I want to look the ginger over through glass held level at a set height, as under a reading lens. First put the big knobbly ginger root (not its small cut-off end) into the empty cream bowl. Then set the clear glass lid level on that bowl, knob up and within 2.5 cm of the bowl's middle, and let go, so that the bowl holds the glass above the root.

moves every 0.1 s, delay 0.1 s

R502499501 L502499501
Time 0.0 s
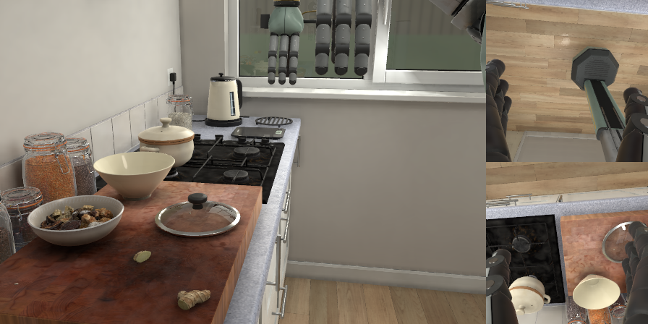C516 R525525521500600500483500401126t500425645i523574647m500574647r477574647e587450563 L533508410500600500517500599126t500576645i523426647m500426647r477426647e606427383

hold
L501498499500498501500
L500497495501496501500
L500495490502494502500
L500494486503491503500
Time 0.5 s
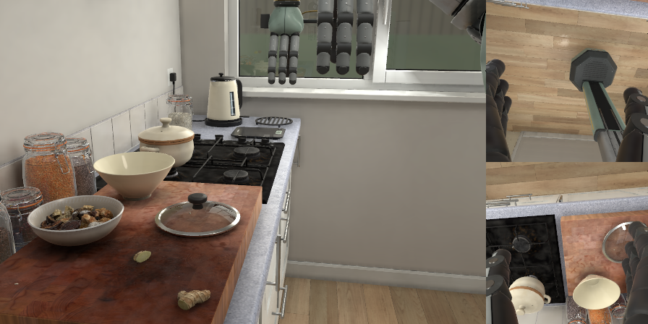C516 R525525522500600500483500401126t500425645i523574647m500574647r477574647e587449563 L532508408499600501513499599126t500576645i523426647m500426647r477426647e606427382

L500492483504488503500
L499492479505486503500e510505488
L499492475506484504500e513506485
L500493472507481504500e514509481
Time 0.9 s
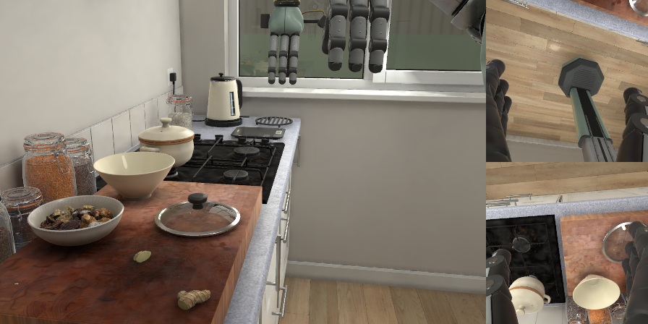C516 R525525521500600500483500401126t500425645i523574647m500574647r477574647e587450563 L531505398493599509491491599126t500576645i523426647m500426647r477426647e612431374

L501494470508479504500e514512479
L501495467509477504500e515516476
L501498465510476503500e515519475
L502502465512475502500e515522475
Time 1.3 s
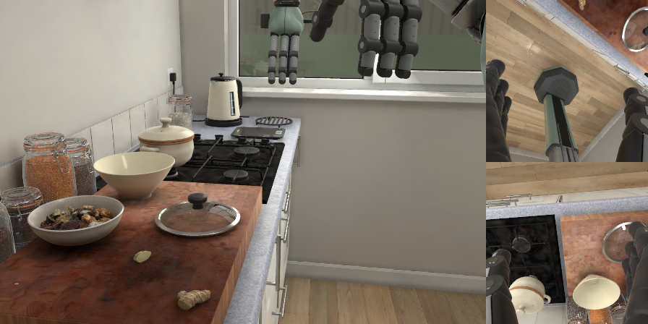C516 R525525521500600500483500401126t500425645i523574647m500574647r477574647e587449563 L530503384483597518460476589126t500576645i523426647m500426647r477426647e620437363

L503506465514474502500e516526474
L503510466515474501500e514530474
L502515469516473499500e511533475
L501521472518473497500e508537475
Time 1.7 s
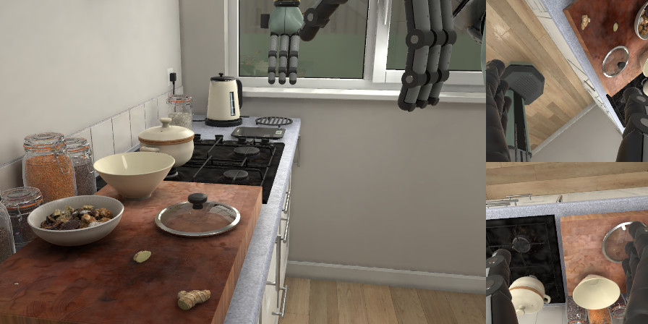C516 R525525521500600500483500401126t500425645i523574647m500574647r477574647e587450563 L530506371473592530434460563126t500576645i523426647m500426647r477426647e626447354

L499525477519474496500e505540477
L497529484520475494500e501542480
L494533491521476492500
L490536498521477491500
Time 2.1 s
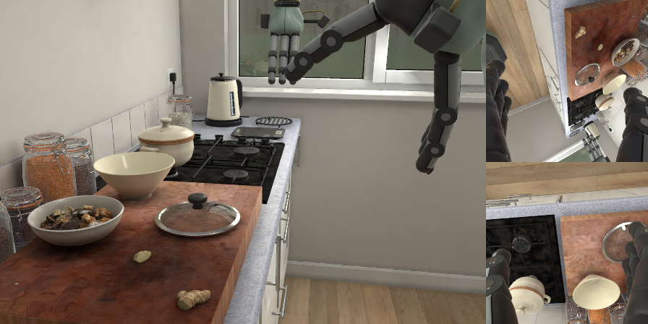C516 R525525521500600500483500401126t500425645i523574647m500574647r477574647e587450563 L528520361465581546412455513126t500576645i523426647m500426647r477426647e629469342

L486538507521479489500e485547489
L483538517521481487500e478547493
L479537525520484486500e473544497
L476534534518486485500e468541502
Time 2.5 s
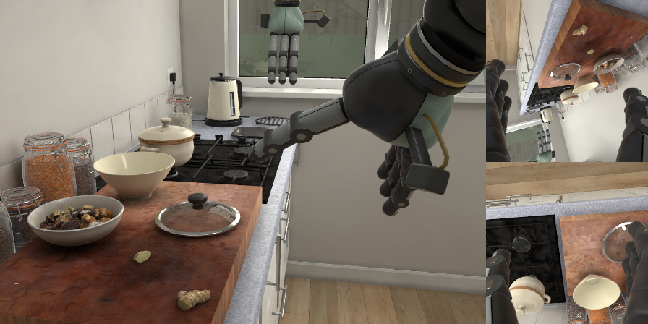C516 R525525521500600500483500401126t500425645i523574647m500574647r477574647e587450563 L520537368464571561407474475126t500576645i523426647m500426647r477426647e621489339

L475531542517487484500e464538506
L473527550515489482500e459534511
L472521555513491482500e455527516
L467514568512491480500e444522522
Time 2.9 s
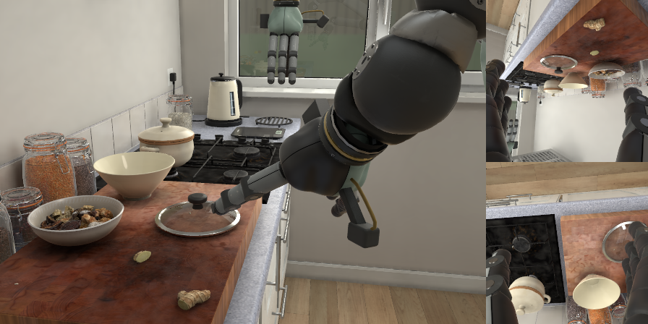C516 R524526522500600500483500401126t500425645i523574647m500574647r477574647e587449563 L511548381469566569408498460126t500576645i523426647m500426647r477426647e611499341

L463510580510492477500e436515531
L469504571505494481500e446505530
L475498562501494484500e454498530
L479492559499495486500e456490532
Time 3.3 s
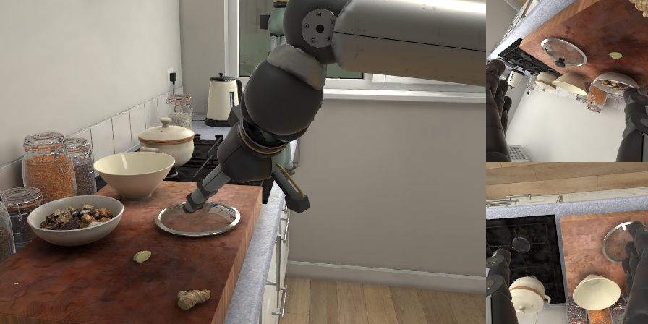C516 R524526522500600500483500401126t500425645i523574647m500574647r477574647e587450563 L497552412481565574418531452126t500576645i523426647m500426647r477426647e589506352

L482489556496495487500e459484536
Re498501497 L484488551493494489500e461479537
L486490541490495491500e466474537
L490499524487496493500e473473534
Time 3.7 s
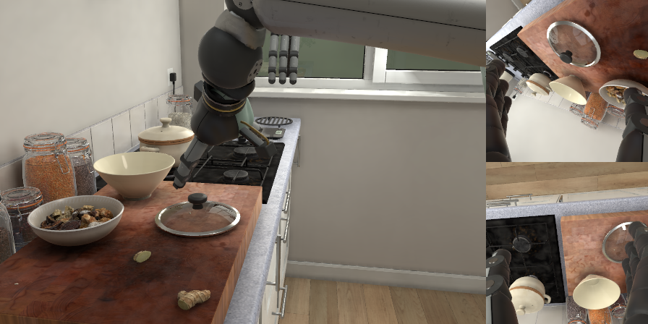C516 R525525521500600500483500401126t500425645i523574647m500574647r477574647e587449563 L488547436489574566430541442126t500576645i523426647m500426647r477426647e569496369

L494506505485497495500e481475529
L495507491484498497500e486475524
L496506482484499498500e488478523
L496501479484499499500e490478522
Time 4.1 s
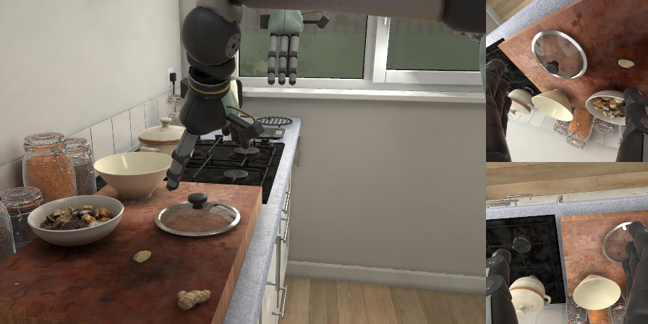C516 R525525522500600500483500401126t500425645i523574647m500574647r477574647e587450563 L485551435492586550434533432126t500576645i523426647m500426647r477426647e564488377

L496499476484499500500e492479521
L496494474485498500500e494480519
L496491472487498500500e496481518
L498490471488498500500e497483516
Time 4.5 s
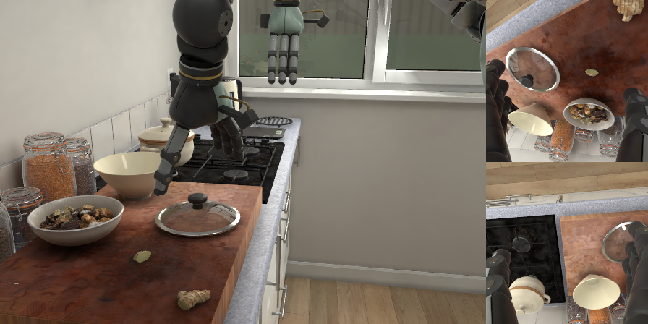C516 R525525521500600500483500401126t500425645i523574647m500574647r477574647e587449563 L482550423492595529436517425126t500576645i523426647m500426647r477426647e561479384

L499488472488498501500e497485515
L499486472489498501500e498486514
L500486475491498501500e497488513
L500486478492498501500e497490512
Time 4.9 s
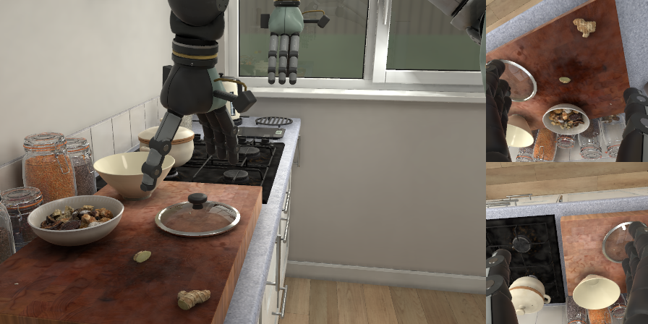C516 R525525521500600500483500401126t500425645i523574647m500574647r477574647e587450563 L480545410490599514438505422126t500576645i523426647m500426647r477426647e561472388

L500487482493498501500e497491512
L501488485494499501500
L502490488495499500500
L502492491496499500500
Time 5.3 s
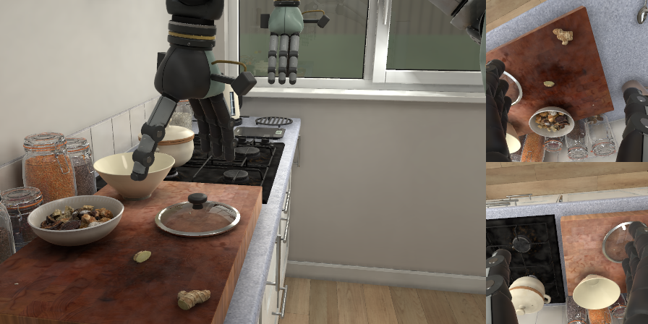C516 R525525521500600500483500401126t500425645i523574647m500574647r477574647e587449563 L480540402489599504440496420126t500576645i523426647m500426647r477426647e562467390

L502495496
L502498499
hold
hold
hold
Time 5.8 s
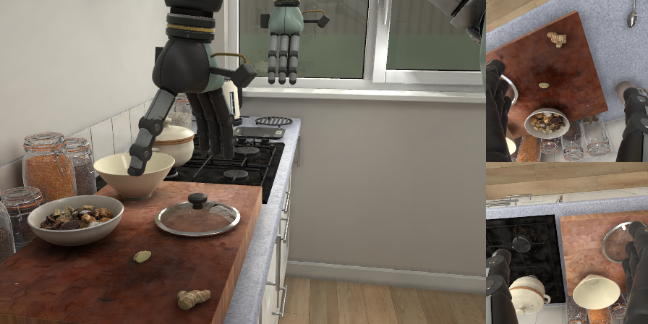C516 R525525521500600500483500401126t500425645i523574647m500574647r477574647e587449563 L480539399489599501440494420126t500576645i523426647m500426647r477426647e562466391

hold
hold
L504498501
L505498502
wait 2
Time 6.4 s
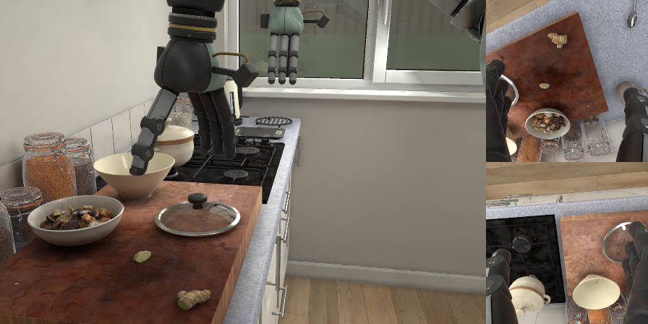C516 R525525521500600500483500401126t500425645i523574647m500574647r477574647e587449563 L480539400489599501440494420126t500576645i523426647m500426647r477426647e562466390

hold
R501501501 L502500501
R502505501e498506498 L502504501e498505505
R502511501e498513498 L502511501e498512505
R502518501e498520498 L502517502e497520504
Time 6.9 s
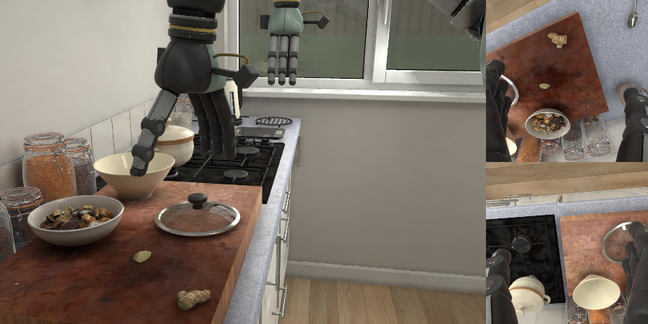C516 R525527521500600500483500401126t500425645i523574647m500574647r477574647e587452563 L480540400489599501440494420126t500576645i523426647m500426647r477426647e562468390

R501523501e497524499 L502523501e497524503
R501524501e497524499 L502524501e497524503
R502520501e498521498 L502520501e497522504
R503519501e499520498 L503518501e498521504
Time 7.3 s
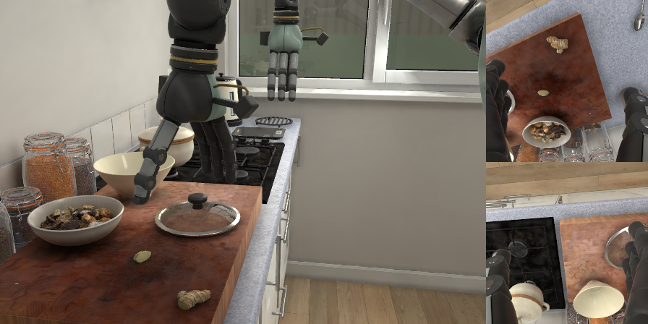C516 R525536521500600500483500401126t500425645i523574647m500574647r477574647e586459563 L480549400489599501440494420126t500576645i523426647m500426647r477426647e562475390

R503519501e499521498 L503518501e498521504
R502519501e498521497 L502517501e497522505
R501518501e498521497 L502517501e497521505
R501517501e498521497 L502518501e497521505
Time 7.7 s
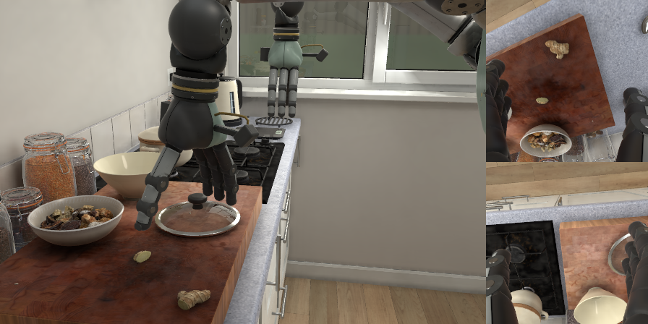C516 R525545521500600500483500401126t500425645i523574647m500574647r477574647e586468564 L480557400489599502440494420126t500576645i523426647m500426647r477426647e562483390

R502518501e499521497 L502518501e497521505
R502519501e499521497 L502518501e497521505
R502518501e499521497 L502517501e497522505
R502513501e500518495 L502512502e497519507
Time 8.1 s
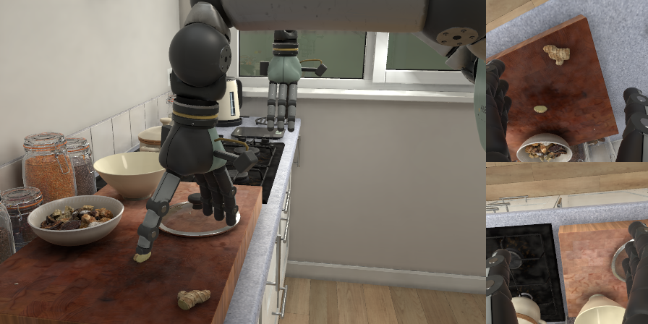C516 R525554521500600500483500401126t500425645i523574647m500574647r477574647e586478563 L480567400489599501440494420126t500576645i523426647m500426647r477426647e562494390

Re500510496 L502505502
L502500501
hold
hold
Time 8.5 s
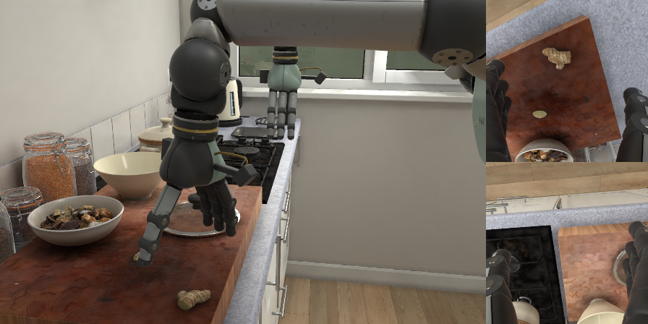C516 R525556521500600500483500401126t500425645i523574647m500574647r477574647e587480563 L480569400489599501440494420126t500576645i523426647m500426647r477426647e562496391

hold
L501505502t500499500i500502500m500502500r500502500
L502509503499500499500t500495500i500505500m500505500r500505500
L502512503499500498500t500492500i500508500m500508500r500508500
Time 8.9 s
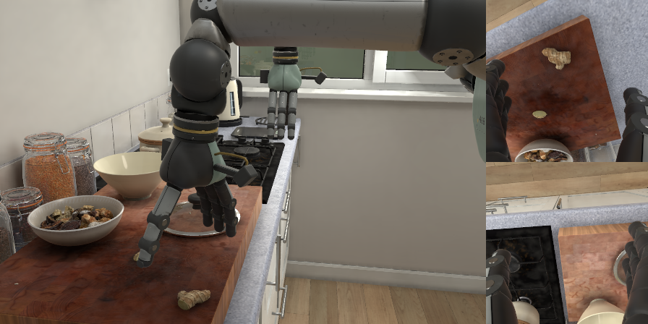C516 R525556521500600500483500401126t500425645i523574647m500574647r477574647e587480563 L480571400489599501440494420126t500575645i523427647m500428647r477428647e562497391

L502513503500501498500t500490500i500509500m500509500r500509500
L502515502500501498500t500490500i500510500m500510500r500510500
L502516502499500498500t500491500i500510500m500510500r500510500
L502515502499500498500t500493500i500511500m500511500r500511500
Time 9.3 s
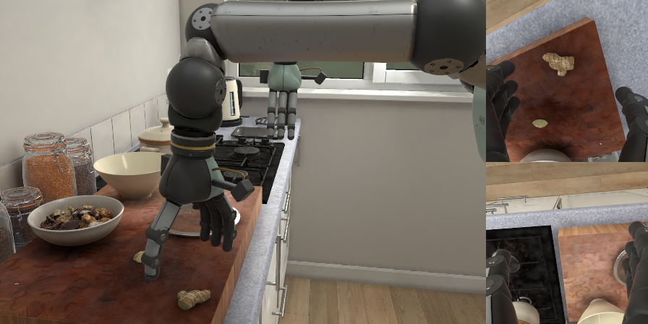C516 R525556522500600500483500401126t500425645i523574647m500574647r477574647e587480563 L480577401493600501439496421106t500563645i523439647m500439647r477439647e559501393

L503514503500501498500t500494500i500511500m500511500r500511500
L503513504500501498500t500494500i500511500m500511500r500511500
L502513503499500498500t500493500i500504500m500504500r500504500
L502513502499500498500t500492499i500504500m500504500r500504500
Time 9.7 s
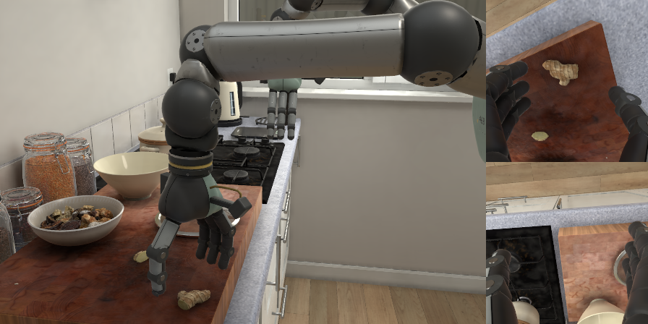C516 R525556521500600500483500401126t500425645i523574647m500574647r477574647e587480563 L480583402495600500439497421088t500557646i523451647m500451647r477451647e558503395

L502512502t500491499i500504500m500504500r500504500
L501512501t500499500i500501500m500501500r500501500
L501511500t500493500i500505500m500505500r500505500
L502511500t500501500i500501500m500501500r500501500
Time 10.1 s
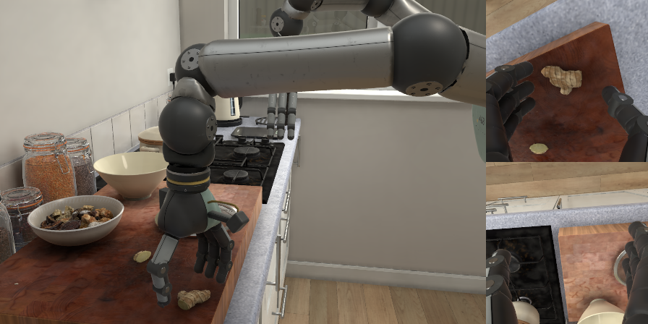C516 R525556522500600500483500401126t500425645i523574647m500574647r477574647e587480563 L480590402497600500439498421077t500550645i523455647m500455647r477455647e556507397

L503509501t500497500i500503500m500503500r500503500
L503505501t500495500i500505500m500505500r500505500
L502501501t500491500i500509500m500509500r500509500
Lt500489500i500511500m500511500r500511500
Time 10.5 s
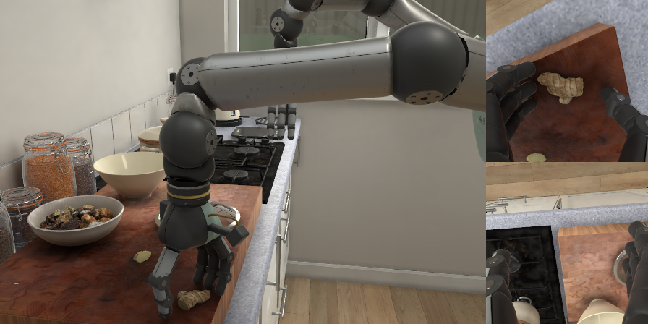C516 R525556521500600500483500401126t500425645i523574647m500574647r477574647e587480563 L480593402497600500439498421068t500546645i523460647m500460647r477460647e556509396

Lt500489500i500511500m500511500r500511500
Lt500489500i500512500m500512500r500512500
Lt500488500i500512500m500512500r500512500
Lt500488500i500506500m500506500r500506500
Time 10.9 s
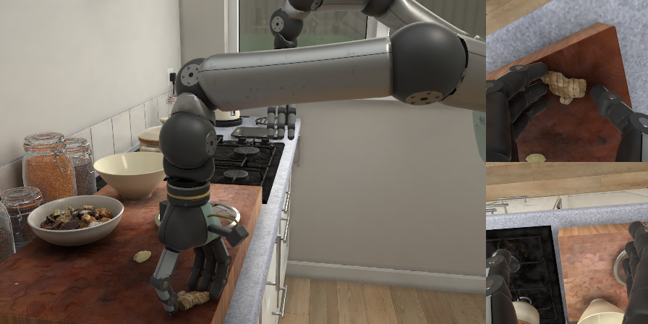C516 R525556522500600500483500401126t500425645i523574647m500574647r477574647e587480563 L480593402497600500439498421046t500535645i523471647m500471647r477471647e556509396

Lt500498500i500506500m500506500r500505500
Lt500488496i500507497m500507497r500505498
Lt500477491i500513495m500514495r500511496
Lt500467486i500517494m500519493r500514494
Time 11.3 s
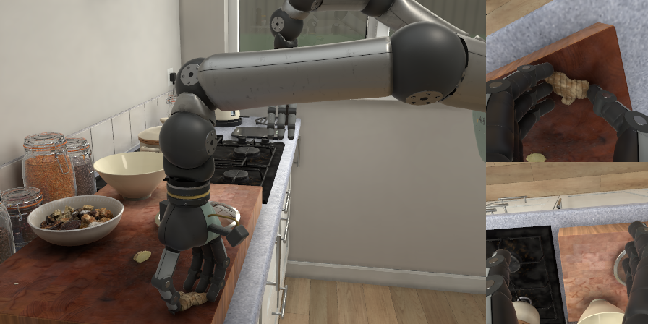C516 R525556521500600500483500401126t500425645i523574647m500574647r477574647e587480563 L480593402497600500439498421037t500531646i523477647m500476647r477480647e556509396

Lt500470487i500516495m500520493r500511496
Lt500474490m500522493r500505498
Lt500473489i500515495m500525492r500506498
R501500501 L502497502t500474490i500512496m500525491r500507498
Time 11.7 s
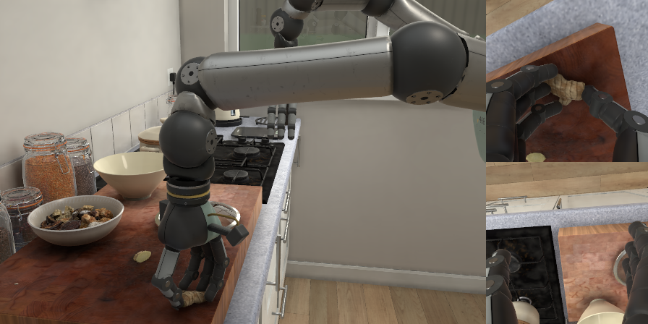C516 R525556521500600500483500401126t500425645i523574647m500574647r477574647e587480563 L480593402497600500439498421033t500524643i523482645m500474647r477488643e556509396

L502491501t500475490i500511496
L502481500t500479492i500509497m500525491r500506498
L502472500t500485496i500505499m500522493r500503499
L503469501t500487496i500504499m500521493
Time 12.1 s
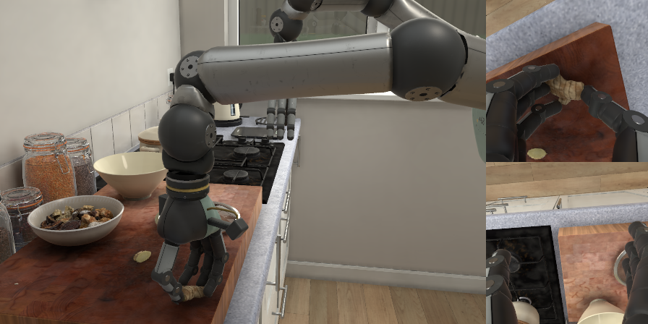C516 R525557521500600500483500401126t500425645i523574647m500574647r477574647e587480563 L480588402497600500438498421033t500524643i523483645m500473648r477488644e556505397

L503471501t500487496r500502499e499487515
L503478502t500487496i500503499e499489514
L502486502i500502499m500520493e499493512
L502493502t500488496
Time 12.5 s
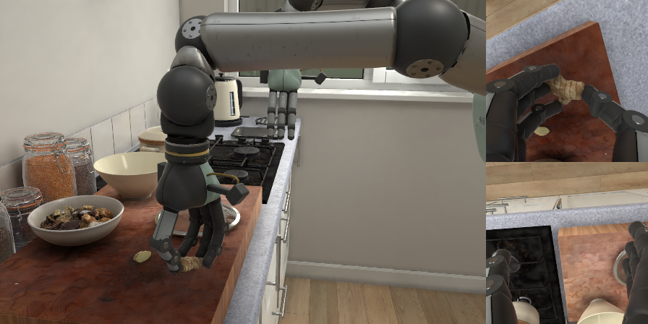C516 R525556522500600500483500401126t500425645i523574647m500574647r477574647e587481563 L480577402497600500439498421033t500524644i523483646m500474648r477488644e557500400

hold
hold
hold
hold
L502497505500503501500
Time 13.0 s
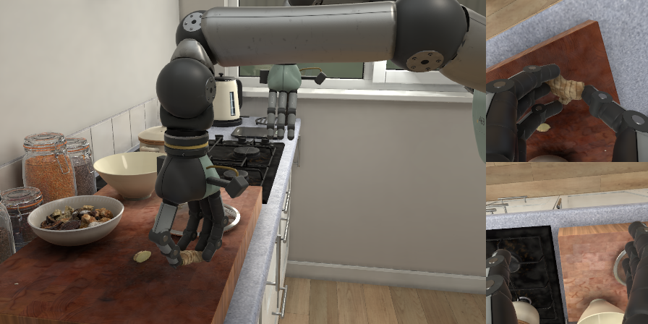C516 R525556521500600500483500401126t500425645i523574647m500574647r477574647e587481563 L480576402497600500439498421033t500525644i523483645m500474647r477489644e557499401

L500495510501507502500
L497491518501513504500
L495488525501519505500
L493486531501523506500
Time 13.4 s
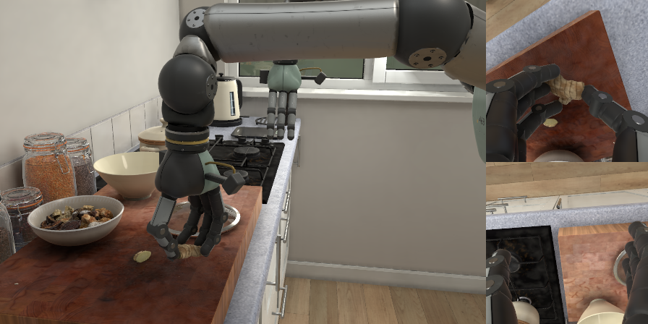C516 R525556521500600500483500401126t500425645i523574647m500574647r477574647e587481563 L479574406494600501430497428033t500525644i523483645m500474647r477489644e558497400

L492486536501525507500
L492487537500525508500
L492488536499524509500
L492488535499524509500
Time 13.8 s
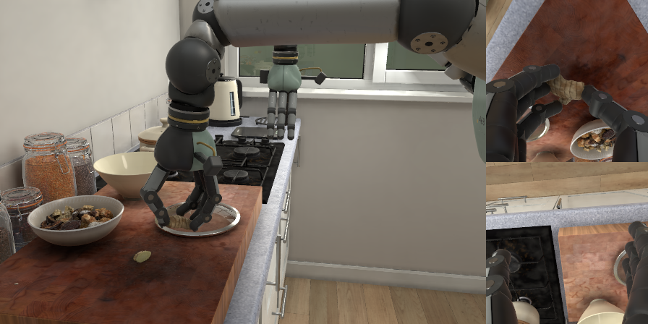C516 R525556522500600500483500401126t500425645i523574647m500574647r477574647e587481563 L475569420486599505410489457033t500525644i523483645m500474647r477489644e560493402

L493489535498525508500
L493492534498525509500t500488497i500501500r500503499e496502509
L492493533497524510500e495507505
L492495531496523509500t500487496m500521493r500503498
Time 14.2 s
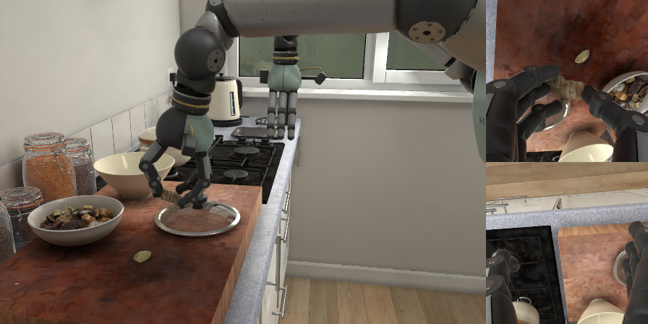C516 R525556522500600500483500401126t500425645i523574647m500574647r477574647e587481563 L470564437475596510403475497033t500525644i523483646m500474647r477489643e560492404

L491495532496524510500t500488497m500520493r500502499
L490495533495524510500i500499500
L491494533495524511500t500487496i500500501
L492496533494523511500t500488497i500499500e495505512
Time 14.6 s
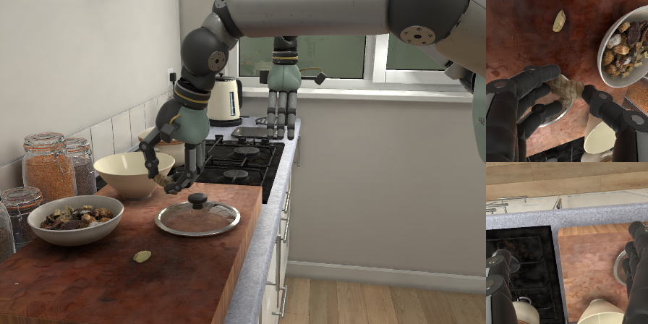C516 R525556521500600500483500401126t500425645i523574647m500574647r477574647e587481563 L465563451466593514413463533034t500525644i523484646m500474647r477489643e559491409

L493497532494523511500t500486496i500501500m500521493r500503499e494506512
L492498532493522511500t500484495m500522492r500504498
L491498532493522512500t500483494i500502500m500523492r500505498
L490500533492522512500
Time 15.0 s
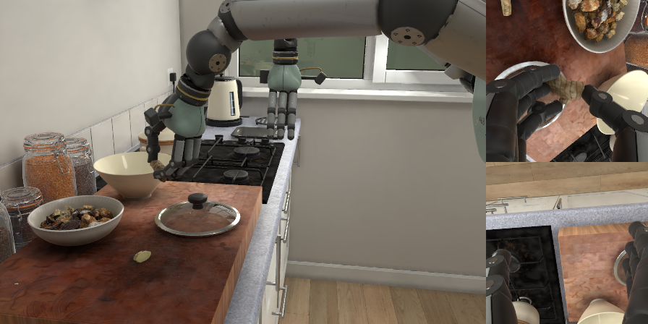C516 R525556521500600500483500401126t500425645i523574647m500574647r477574647e587480563 L461562465457588519437455563033t500525644i523484646m500474647r477489643e558492414

L490500534491522512500t500484495m500522492
L492500535491521512500m500520493r500504498e494510521
L493499535491520513500e495510520
L493500534490520513500e496509522
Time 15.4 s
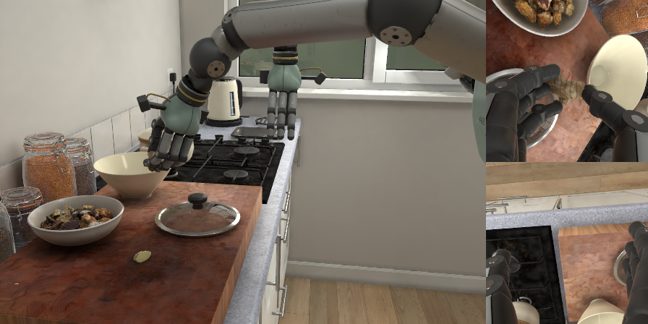C516 R525556522500600500483500401126t500425645i523574647m500574647r477574647e587481563 L456562480448582523469457585033t500525644i523484646m500474647r477489643e556494422

L493500534489520513500t500485495i500501499m500522492e495511523
L492501534489520513500e495511524
L492501532489519513500e497510525
L491500532488519514500e497513526
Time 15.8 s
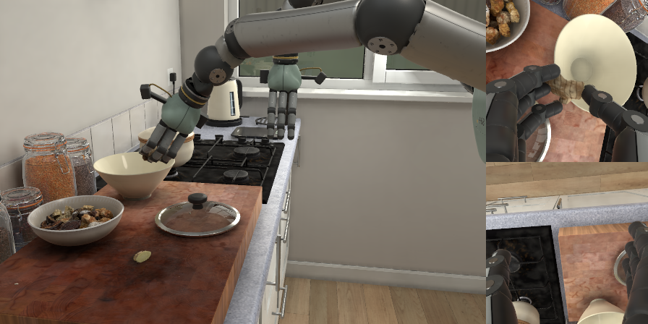C516 R525556522500600500483500401126t500425645i523574647m500574647r477574647e587480563 L452562493442577526499468595033t500525644i523484646m500474647r477489643e555496429

L491498532487518514500e497515526
L492498530488516514500t500482494i500503500m500525491r500507498e497517526
L493500526489514512500e499517524
L495501519492511509500
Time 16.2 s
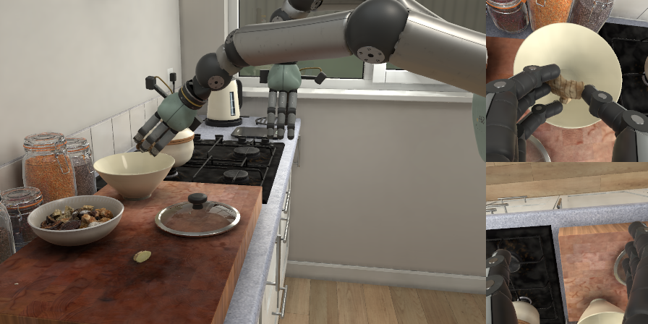C516 R525556522500600500483500401126t500425645i523574647m500574647r477574647e587480563 L448562507434569529530488595033t500525644i523484645m500474647r477489643e555500439

L497498511496506506500m500522492r500506497
L500500504498503503500t500483495i500502500m500520493
hold
Lt500484495i500501500m500522492
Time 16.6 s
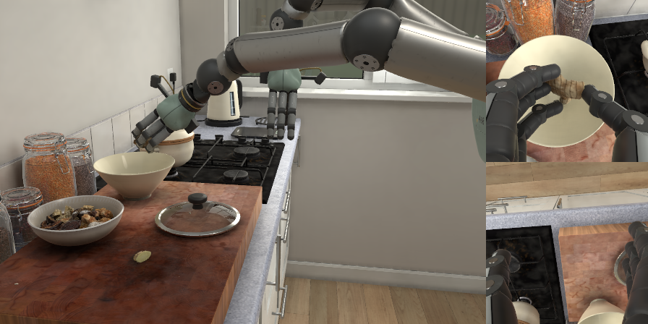C516 R525556522500600500483500401126t500425645i523574647m500574647r477574647e587480563 L445563513431566531541500591033t500525644i523484646m500474648r477489643e555503444

Lm500520493r500505498
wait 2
L501499498t500485496
L501499497i500500501
L501499497
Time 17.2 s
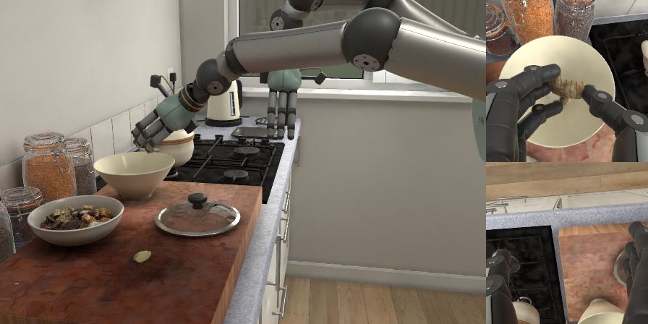C516 R525556522500600500483500401126t500425645i523574647m500574647r477574647e587480563 L445563513431566531541500591033t500525644i523484646m500474647r477489643e555503443

Lt500486496m500519493
Li500499500r500504498
Lt500487496
L501500500i500498501m500518494
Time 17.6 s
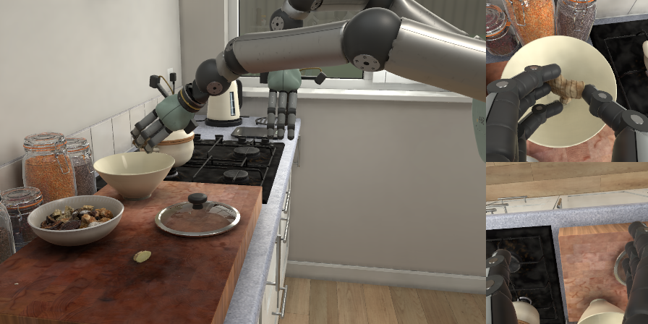C516 R525556522500600500483500401126t500425645i523574647m500574647r477574647e587480563 L445563512431566531541500591034t500525645i523484646m500474647r477489643e555503443

L499504500
L497511501
L493521503t500488497
L490528504e498537520
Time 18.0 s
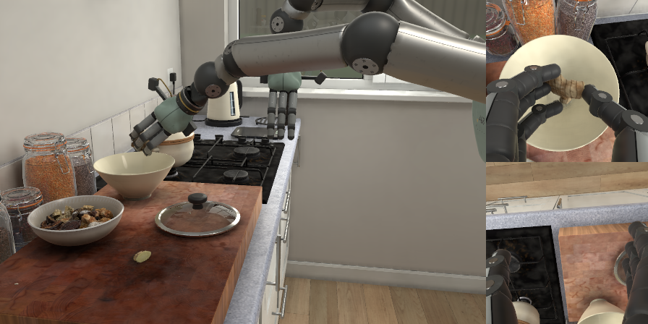C516 R525556522500600500483500401126t500425645i523574647m500574647r477574647e587480563 L443566513431566531541500591034t500525645i523484646m500474648r477489643e554508446

L491528504500500501500
L493523503
L495516503
L498513502t500489497i500497501m500517494r500503499
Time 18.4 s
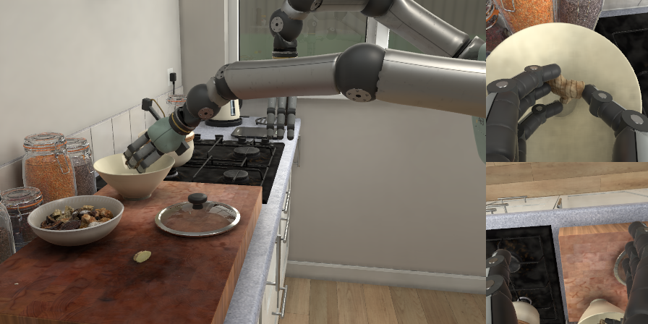C516 R525556522500600500483500401126t500425645i523574647m500574647r477574647e587480563 L439578515431565531541500591034t500525645i523484646m500474648r477489643e554521454

L500510500
L501507499t500493498i500498500m500511496r500502499
L502503498t500498500i500499500m500503499r500501500
Lt500501500m500499500r500499500
